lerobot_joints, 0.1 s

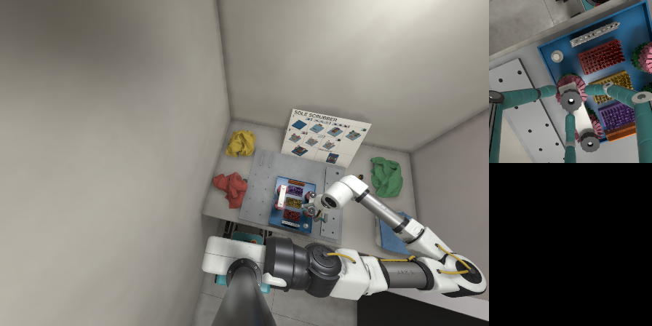R joints 54 87 -70 136 -103 80 -164, 273 -303 914, 0 0 -100, 83 55 0, 47, tips 0 -30 199, 26 15 200, -26 15 200. Torso joints 407. Base. Camera 43 -1 1909, 40 7 -91, 16 -99 -1
{"j1.pos": 54.3, "j2.pos": 87.0, "j3.pos": -69.8, "j4.pos": 135.5, "j5.pos": -103.2, "j6.pos": 80.2, "j7.pos": -164.1, "grip.pos": 27, "thumb_x.pos": 0.0, "thumb_y.pos": -29.6, "thumb_z.pos": 199.3, "index_x.pos": 25.8, "index_y.pos": 14.9, "index_z.pos": 199.7, "middle_x.pos": -25.9, "middle_y.pos": 14.5, "middle_z.pos": 199.6, "t1.pos": 407.4, "forward.pos": 0.0, "left.pos": 0.0, "turn_left.pos": 0.0}

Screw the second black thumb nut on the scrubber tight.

{"j1.pos": 54.3, "j2.pos": 86.7, "j3.pos": -69.7, "j4.pos": 135.4, "j5.pos": -103.2, "j6.pos": 80.3, "j7.pos": -166.0, "grip.pos": 27, "thumb_x.pos": 0.0, "thumb_y.pos": -28.9, "thumb_z.pos": 198.9, "index_x.pos": 25.3, "index_y.pos": 14.9, "index_z.pos": 199.8, "middle_x.pos": -26.0, "middle_y.pos": 14.7, "middle_z.pos": 199.3, "t1.pos": 407.4, "forward.pos": 0.0, "left.pos": -0.1, "turn_left.pos": 0.0}
